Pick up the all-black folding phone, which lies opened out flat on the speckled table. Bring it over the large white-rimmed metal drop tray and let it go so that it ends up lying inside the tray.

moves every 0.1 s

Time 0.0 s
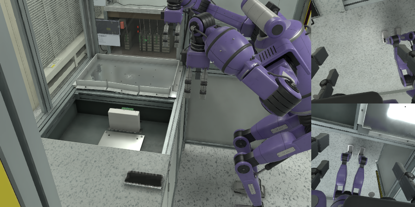C535 R521646594500600499520501598128e561621658 L537647485501600500519500598128e593623435

hold
R497500500500500501500 L497502497
R491499499501500503500e501493498 L493506493500500500490
R481496498501500506500e503484497 L485513484
R471492497502500510500e504477494 L475521474500500500483
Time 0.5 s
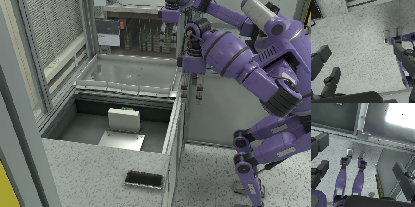C535 R515645593494600501520501598128e562618657 L532651480502600500519500598116e593624435

R463488496502500512500e506471492 L468528467
R459487495502500514500e507468489 L465533465500500500488
R458484496502500515500e505474488 L465535464
R458483497503500516500e500485487 L467535464
R469486498502500512500 L476525473499499502500
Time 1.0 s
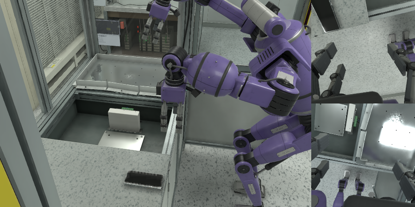C535 R494637592469595506520500598128e564605650 L514669462503600501519499598099e592624435

R486494500 L489511488
Le499507499
hold
R500500500500500501500 Le498508498
R500499499
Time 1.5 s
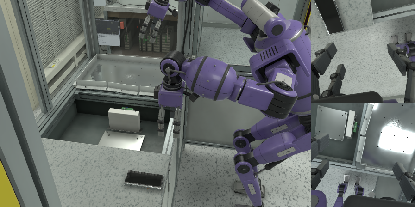C535 R492636592467594506520501598128e563604649 L513670460501600500519500598099e591627435

Le497508499
hold
Le497510499
Le496512499
Le496513499
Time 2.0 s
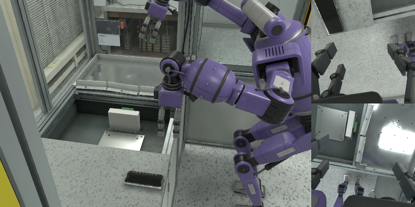C535 R492636592467594506520501598128e563605649 L513670460501600500518500598099e589631434

L500501500e495513499
Le493515500
Le494517500
Le492521501
L499500500500500500497e491520502
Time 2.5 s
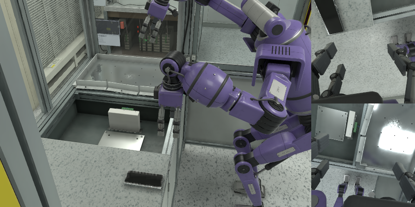C535 R492636592467594506520501598128e563604649 L513671460501600500518500598099e586640434

R488495498501500504500 L491513490e497503501
R470486496502500510500 L479528477e505475500
R467485495502500511500 L476534473e503468503
R473487496502500510500 L479529479e497478505
R477490499502500509500 L482524484e493490505
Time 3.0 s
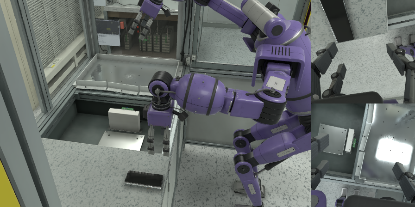C535 R479630590453588509520500598128e562603644 L503684450503600500519499598096e585633436

R477485498501500510500 L481523483e489507503
R472481497502500512500 L480534478
R467476495503500513500 L478543476
R468478494503500512500 L482544479
R473479496502500511500 L487537485
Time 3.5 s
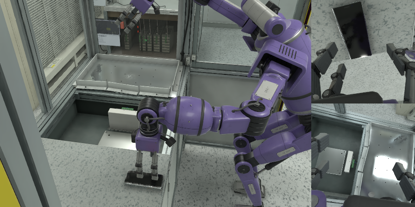C535 R463619588436576513520500598128e560600636 L493704440502600501519499598096e577646438

R482484498501500509500 L493526492
R490490499501499506500 L496516496
R495496500
R498499500500500501500
hold
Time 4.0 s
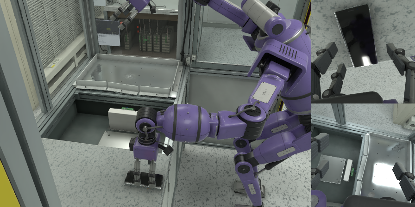C535 R459615588431571514520501598128e560599633 L492710438501600500519500598096e576651440

hold
L502505498
R500500500 L503510496
L502514498
L501514500500500500460
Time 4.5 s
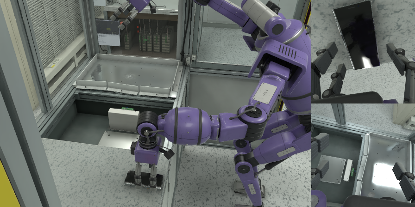C535 R459615588431571514520501598128e560599633 L493714437501600500519500598096e576652439

L501512501500500500460
L500507500500500500460
L500504500500500500460
L500501500500500500470
hold
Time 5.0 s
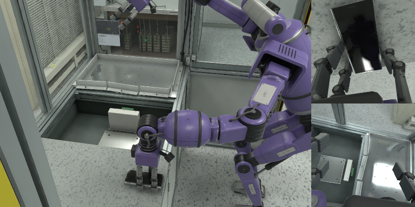C535 R459615588431571514520501598128e560599633 L493717437501600500518500598068e577653439

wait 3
L500497500
L500492500
L500482500
L500472502
L501464509500503502500
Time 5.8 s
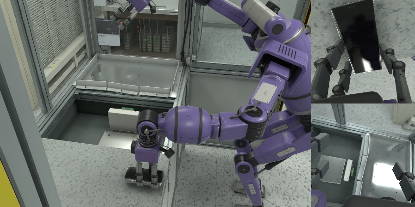C535 R459615588431571514520500598128e560599633 L493710437502600500518500598068e577650439

L502463518501506504500
Re501500500 L503473527501510505500e513476494
L503486535501513507500
L504496539501513507500
L505499539501512506500
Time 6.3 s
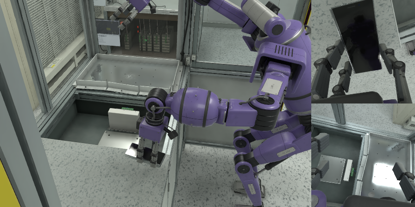C535 R459615588431571514520500598128e560599633 L494699453491600501537502593068e583639436

L505500531500508504500
L503500520
L501500509
hold
L500500500501500500500
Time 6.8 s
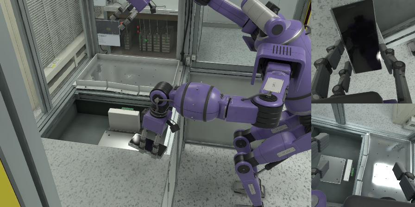C535 R459615588431571514520500598128e560599633 L496699462488599502543504590068e585637435

hold
hold
R500501500
hold
Re500498502 Le500499500
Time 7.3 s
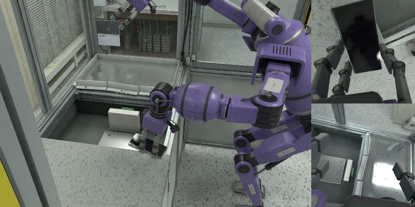C535 R459615588431571514520500598128e560599633 L496699462488599503543503590068e585637435

hold
Re500495503 L500500500e499498500
R500502501e500494503 Le499499500
Re501492503 Le500497500
R500503500e500494503 Le500498500
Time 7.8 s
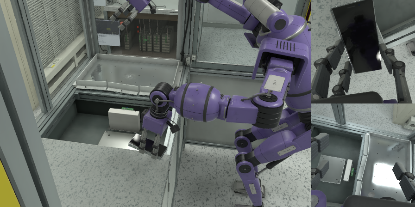C535 R459615588431571514520500598128e560596634 L496699462488599502543503590068e584636435

Re501491503 Le500496500
Re501490504 Le500496500
Re501491504 L500501500e500496500
R500500500e501489504 Le500495501
R500502501e501489503 Le500495501
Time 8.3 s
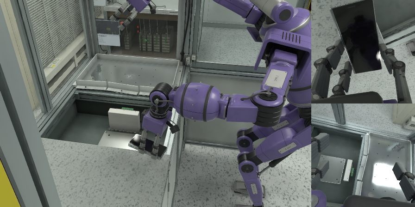C535 R458615588431571514520501598128e560591636 L496699462488599503543503590068e584635435

Re502488503 Le501494501
R500502500e501490503 L501501500e501495501
Re501488502 Le501494502
Re502486502 Le500493503
Re503485501 Le500493503
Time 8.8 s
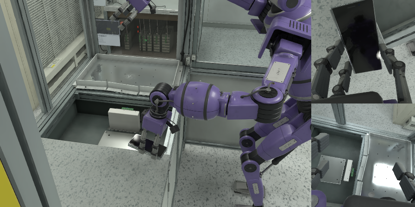C535 R458615588431571514520500598128e561584637 L496700462488599503543503590068e584631437

R501502501e503487501 Le501494503
Re503489500 Le501494504
R500500500e503487498 Le501493505
Re504485497 Le501492506
Re505486496 L501500501e501493507
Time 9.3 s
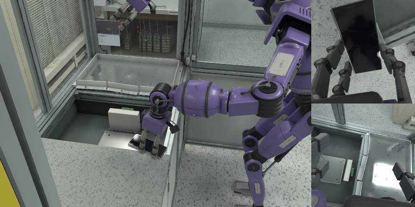C535 R458616588431571514520500598128e563577636 L496700462488599503543503590068e585628439

Re506485495 Le501492508
Re507485493 Le501491509
Re508487492 Le501492510
Re508488491 L501499500e502492511
R501500500e508490491 L501499500e501493510
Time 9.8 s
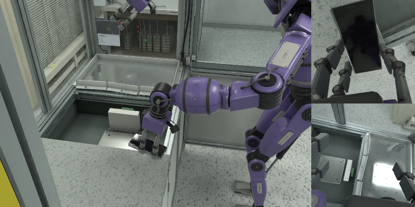C535 R458616588431571514520500598128e567569632 L496700463488599503543503590068e586624444

R501499500e508493491 Le501494509
Re507495492 L500499500e501495508
R500497500e507495493 L499497500e501495507
Re506496493 L500497500e501496506
Le501496505
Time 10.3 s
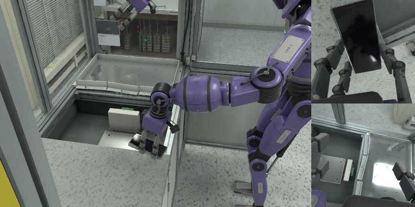C535 R458615588431571514520501598128e570566627 L496700463488599503543503590068e586621449

R501498500 L500497500
R501497500 L500497501
hold
hold
R500496500 L499497500
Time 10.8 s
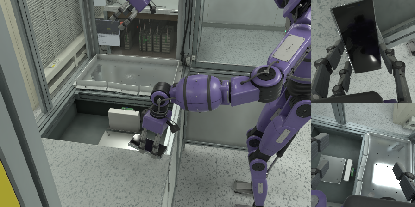C535 R459615588431571514520500598128e571566626 L496699463488599502543503590068e586621450

hold
hold
hold
Le503510506
Le505520510
Le505522511
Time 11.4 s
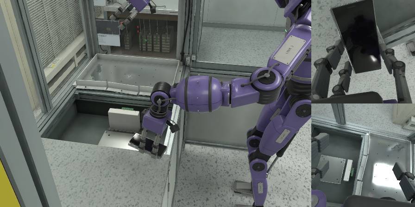C535 R458614588431571514520501598128e572565625 L496699463488599503543503590068e587625452

Le504523512
Le503523513
Le501522515
Le501521517
Le500520519
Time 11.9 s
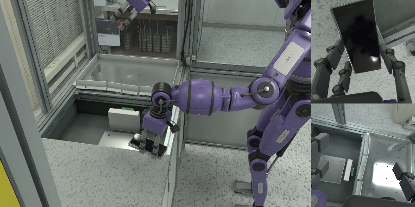C535 R459615588431571514520500598128e571566626 L496699463488599503543503590068e588637460

L499498500e499518520
Le498517521
Le497516523
Le496514524
Le495512524
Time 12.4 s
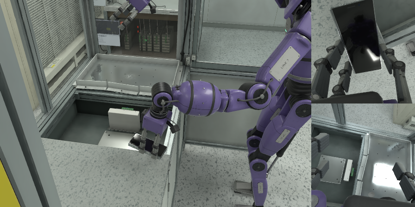C535 R459615588431571514520500598128e571565625 L496699462488599503543502590068e587646472

Le494511525
L499498503e494509524
L499498508e497507517
L499496516500501502500e502507512
L499496530501503505500
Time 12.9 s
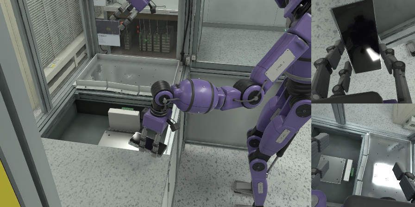C535 R459615588431571514520500598128e571565626 L496699466487599503543503590068e586651482

L498496541501505509500
L498497548502507512500
R500500501 L498495548503509515500
L499494543502510516500
L500495539501511515500
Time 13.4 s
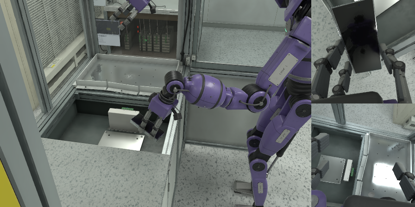C535 R458615588431571514520500598128e571565625 L495697490465593509554512583068e598663491

L500495538500512514500
L500495539499512514500
L501497541497513513500e521513514
L502498542495514512500
L502498542493514509500
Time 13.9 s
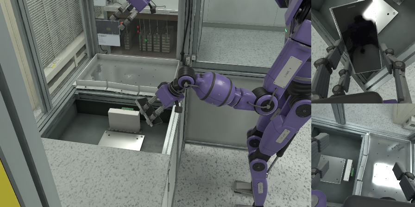C535 R459615588431571514520500598128e571565625 L496695511446583516567531567068e610671498

L502498541492514506500
L500497540491515505500
L500498539491516504500
L500499539491516503500
L500498539491515502500e490498508
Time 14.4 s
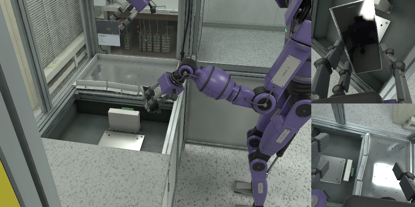C535 R459615588431571514520500598128e571565625 L496694534443580517579547539068e609671500

L501498538492515502500e490497509
L501498536493516502500e491496506
L501496535494516503500
L501498535494516503500
L501499538494516503500
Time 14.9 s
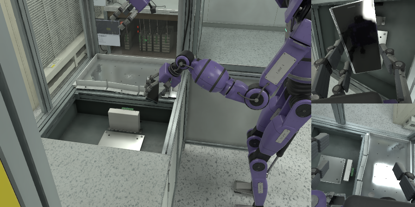C535 R459615588431571514520501598128e572565625 L497694554445581522583555507068e603669504

L500498540495516503500
L500497542495516503500
L500497543495516503500
L500497546495516503500e484492518
L499498549495516504500e484491522
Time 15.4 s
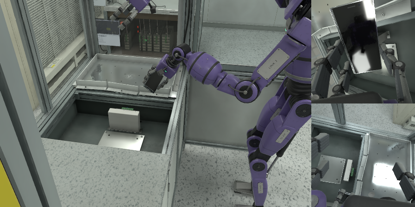C535 R459615588431571514520500598128e572565625 L496693577449581529578558476068e595664511

L500500553495515504500e484490525
L501501555496513504500e485489529
L502503558496510503500
L502506557497507503500
L501513551498504502500e496489539
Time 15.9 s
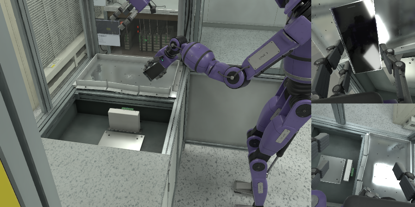C535 R459615588431571514520500598128e572565625 L497695608451580533566560454068e587657528

L501520542e506494542
L502525529501500501500e512498535
L503527518e512500525
L503524508e509501515
L503520502e507502509
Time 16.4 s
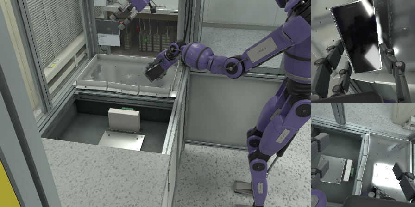C535 R459615588431571514520501598128e572565625 L498708623450580534565560453068e591655544

L501513499e503502503
L500508499e498501499
hold
L500500499
hold
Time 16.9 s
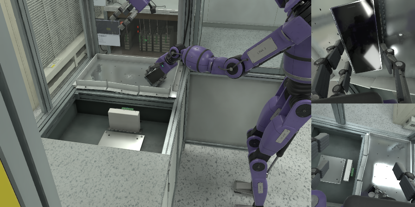C535 R459615588431571514520501598128e571565626 L498712622450580534565560453068e591656544

hold
L500500500500500500528
L500500500
hold
hold
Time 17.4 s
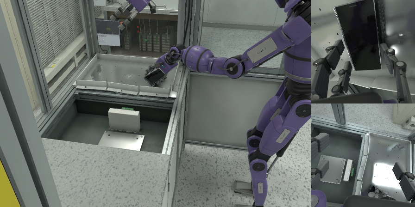C535 R459615588431571514520501598128e571565626 L498712622450580534565560453076e591656545

hold
hold
L500499499
L502493499
L504486497500500500512
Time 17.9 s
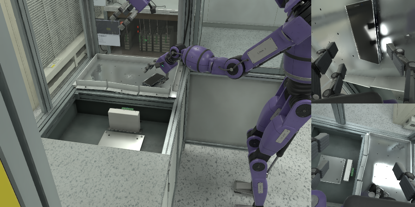C535 R458615588431571514520501598128e571565626 L498711622450580534565560453096e592656544

L508476494
L510469489500500500532
L512466485
L512466482
L510468479499500499500
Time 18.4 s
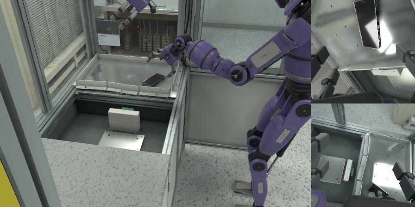C535 R459615588431571514520501598128e571565626 L504694616450579534564561453128e595661537

L507473477
L505483482
L503493488
L501498495
L500499499
